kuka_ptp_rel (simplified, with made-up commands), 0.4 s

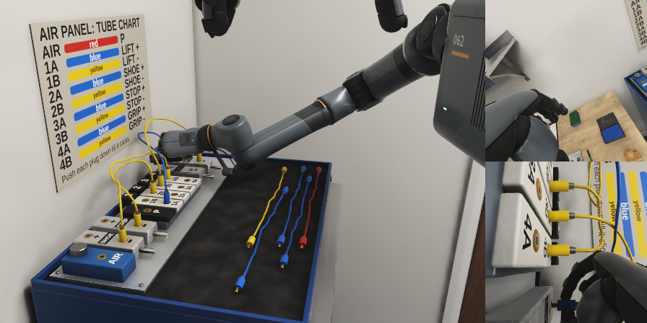R joints 18 59 -41 85 -31 -33 50, 677 -419 55, 53 -63 -57, 85 45 28, 1, tips 15 33 107, 25 56 109, 6 45 63, -14 43 57. L joints 71 128 -44 114 -63 73 -164, 420 332 441, 0 0 -100, -100 0 0, 96, tips 17 13 122, 29 -106 123, 6 -107 125, -18 -107 121. Torso joints 796. Base. Camera 460 652 453, 1 -94 -35, -100 -1 0

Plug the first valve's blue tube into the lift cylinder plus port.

R: PTP_REL {A1 -0.23, A2 -0.05, A3 0.17, A4 -0.14, A5 -0.37, A6 0.20, A7 0.25}
R: GRIP(0.0)
R: SET_thumb({thumb_x 0.3, thumb_y 1.1, thumb_z -0.6})
R: SET_index({index_x 0.0, index_y -1.5, index_z -1.4})
L: PTP_REL {A1 0.05, A2 0.10, A3 -0.05, A4 0.05, A5 0.06, A6 -0.03, A7 -0.04}
